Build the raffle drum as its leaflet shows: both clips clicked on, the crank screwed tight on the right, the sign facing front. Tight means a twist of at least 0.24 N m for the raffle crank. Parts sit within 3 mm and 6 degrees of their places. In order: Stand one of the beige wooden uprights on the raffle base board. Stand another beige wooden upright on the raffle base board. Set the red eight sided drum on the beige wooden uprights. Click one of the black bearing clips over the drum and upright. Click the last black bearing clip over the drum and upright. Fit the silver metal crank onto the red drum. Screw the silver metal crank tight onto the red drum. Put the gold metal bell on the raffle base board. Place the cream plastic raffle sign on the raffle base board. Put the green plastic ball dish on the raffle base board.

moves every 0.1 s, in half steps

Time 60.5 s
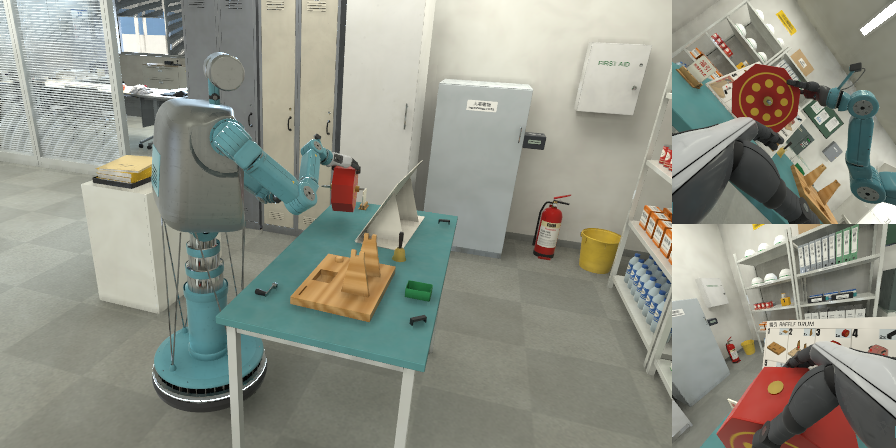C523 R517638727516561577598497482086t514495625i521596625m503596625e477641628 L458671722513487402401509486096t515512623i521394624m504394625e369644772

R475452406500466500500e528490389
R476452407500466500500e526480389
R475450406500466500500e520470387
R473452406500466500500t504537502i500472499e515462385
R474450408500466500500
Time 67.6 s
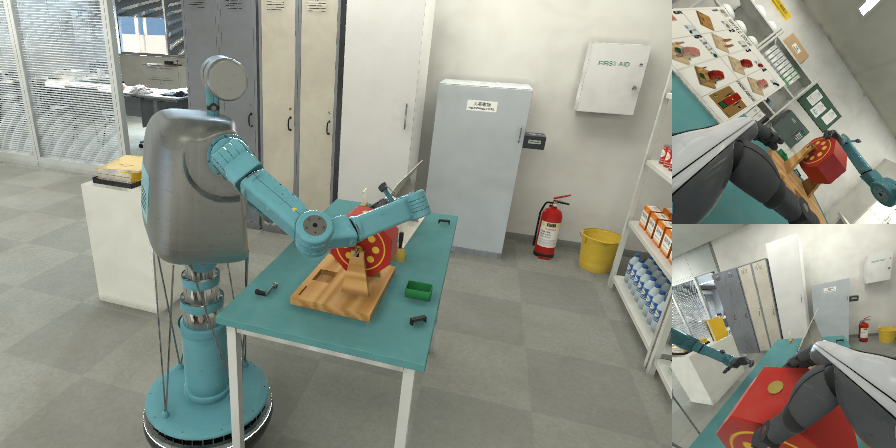C523 R530634576428560534538493592085t515495625i521596625m504596625e493623512 L472671661512487402401509487096t515512623i521394624m504394625e384644711

R503506505496500501500
R503506505496500501500
R503506505495500503500
R501508504
R501508504497500501500
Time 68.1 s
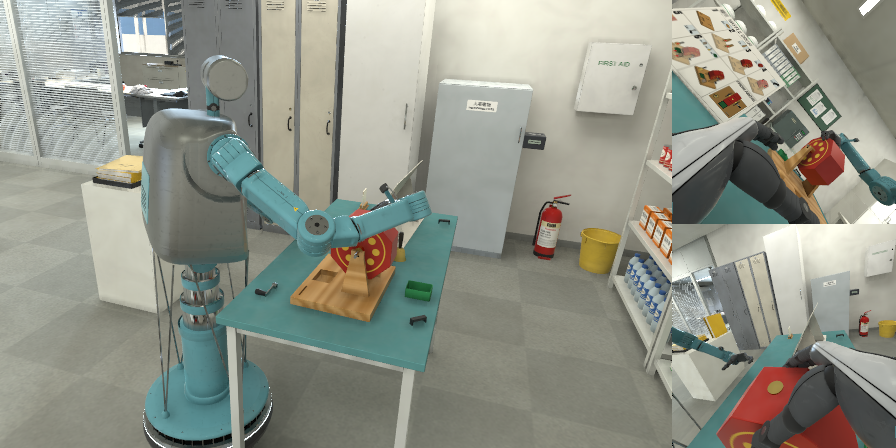C523 R531637577427560532538497593086t514495625i521595625m504596625e494623513 L472671661512487402401509487096t515512623i521394624m504394625e384644711

R501508503
R500504500
R500504500
hold
hold
hold
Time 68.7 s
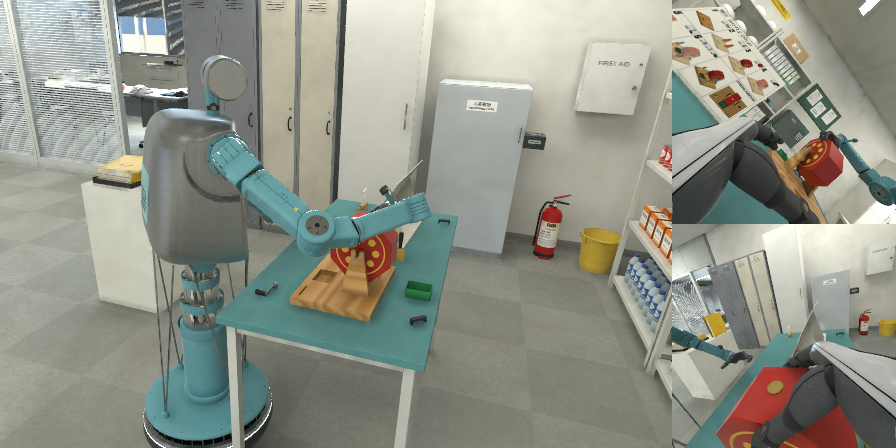C523 R531638578427561532538497593087t515494624i521595625m504596625e494624514 L472671661512487402401509487096t515512623i521394624m504394625e384644711

R498502499t501517503i499485501m500491500
Rt499500500i499500500m500499500
Rt500499500i500501500m500501500
Ri500501500m500502500
Rt500500501i500501500m500502500
R500502500t499500500i500502500m500502500
Rt500494497i500509498m500510499
Rt500491495i500513496m500514497
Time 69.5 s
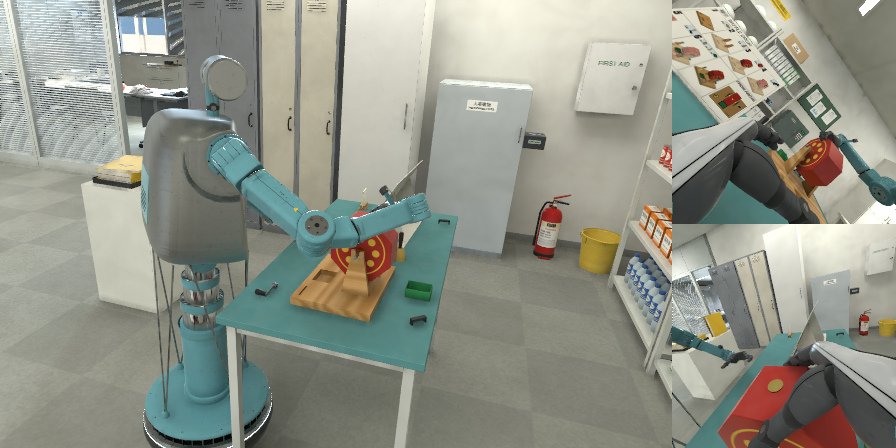C523 R531638577427561531538497593096t515487623i521602624m504602625e494624514 L472671661512487402401509487096t515512623i521394624m504394625e384644711

Rt500491494i500512496m500511497
Rt500493495i500505498m500504498
Rt500494496i500499500m500499500
Rt499494497
Rt500495498i500498501
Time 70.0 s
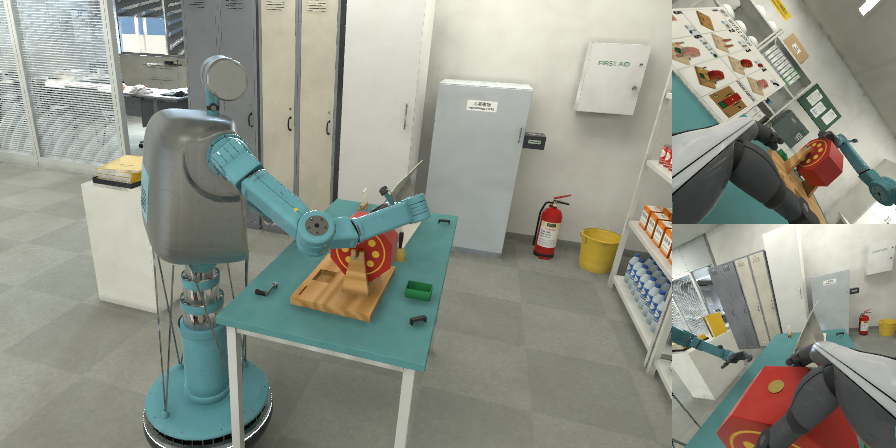C523 R531638577427561532538497593096t516476617i521611621m504611623e494624514 L472671661512487402401509487096t515512623i521394624m504394625e384644711

Rt502504502
Rt500509505
Rt502509505
hold
Rt499503501
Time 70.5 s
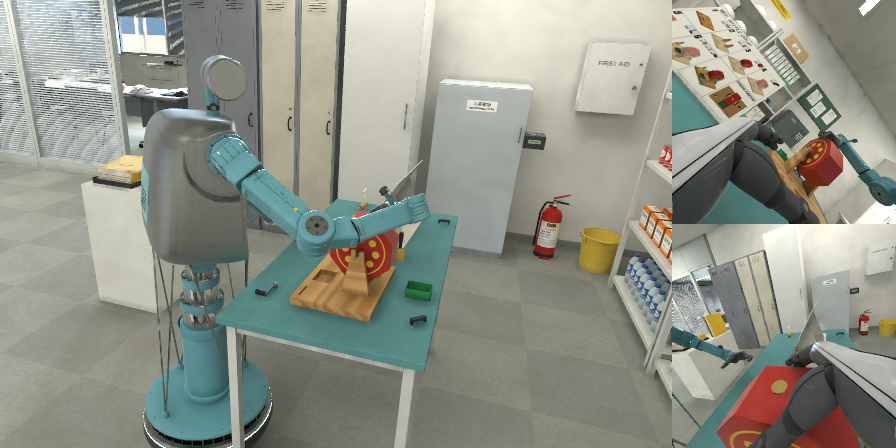C523 R531638577427561532538497593096t517482620i521610622m504611623e494624514 L472671661512487402401509487096t515512623i521394624m504394625e384644711

R503490499
R508472496
R512456495
R514448494
R514452494
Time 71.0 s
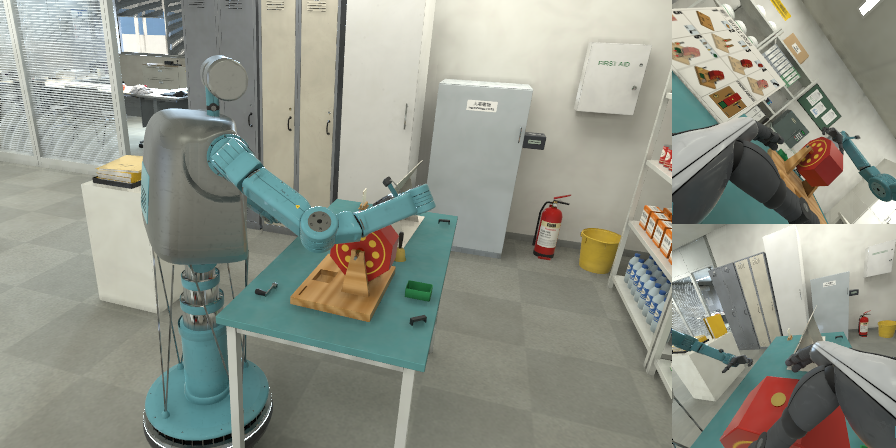C523 R533630577427561532538497593096t515484621i521610622m504611623e496621515 L472671661512487402401509487096t515512623i521394624m504394625e384644711

R510464495
R505480497
R503492499
hold
hold
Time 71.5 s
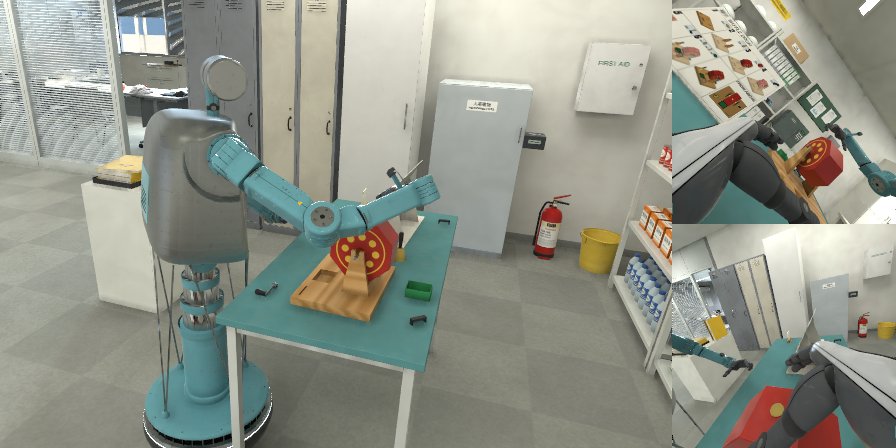C523 R535625576427561532538497593096t515484621i521610622m504611623e498618516 L472671661512487402401509487096t515512623i521394624m504394625e384644711

hold
Li499500500m500507500
Li497500500m500533494
Li495500500m501556473
Li495500500m502553456
Lm502530459
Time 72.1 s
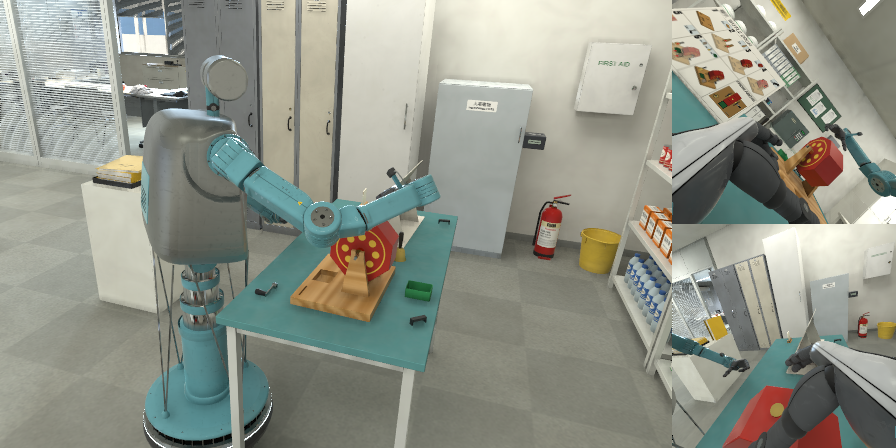C523 R535625576427561532538497593096t515484621i521610622m504611623e498618516 L472671661512487402401509487073t515512623i516395624m505452593e384644711

Lm501510476
Lm500503491
Lm500501494
hold
hold
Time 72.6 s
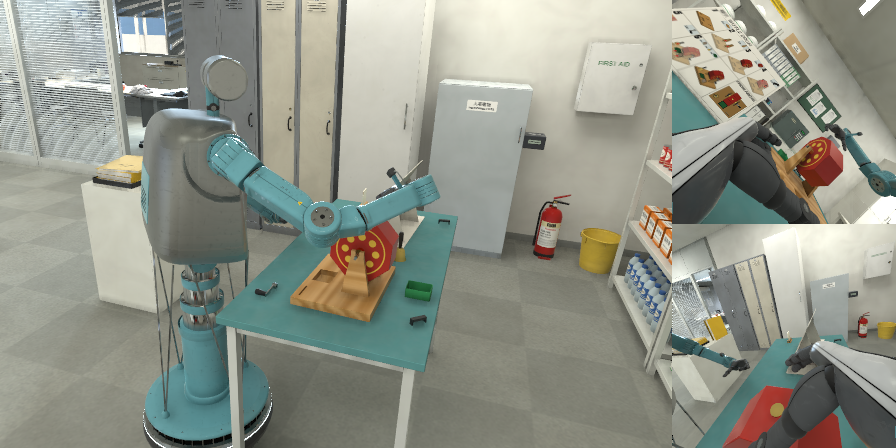C523 R535625576427561532538497593096t515484621i521610622m504611623e498618516 L472671661512487402401509487072t515512623i515395624m506457574e384644711

hold
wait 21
R501496496500514500500 L495496522505492504500t500495502i500510502
R502490492502528501500 L490492545510484509500t500490502i500516502
R499486489502534501500e461494442 L487488563511478512500t500489501i500516501
R501488490501536503500 L486488571513474512500t500488500i500505500
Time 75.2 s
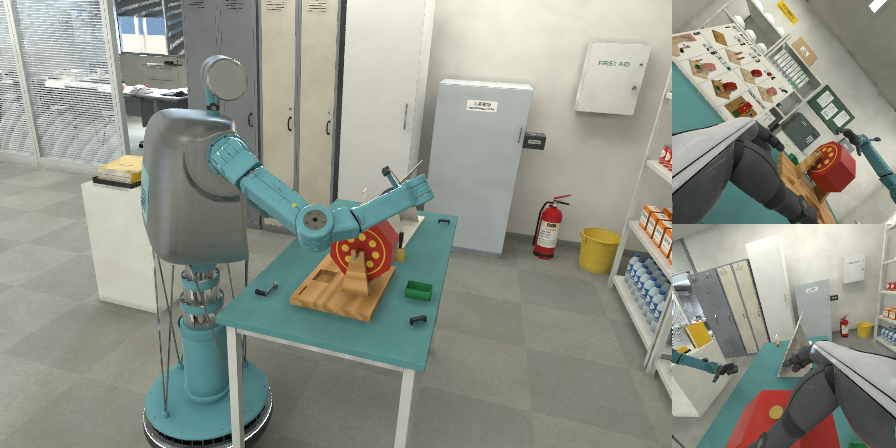C523 R535624575433560543552497585096t515484621i521610622m504611623e493618508 L471670669522493403403504477056t515504625i515409626m506457574e377639715

R503488490503536503500 L485488577514472515500t500490500i500503500
R501488490503536503500 L485486577516472515500t500493501i500509500
R499488489501536503500 L485486575514472515500t500499500i500502500
R501488490502536501500 L485486575514472515500t500494500i500504500
R500488492502536501500 L487486576514472515500t501482498i501513499m500500497
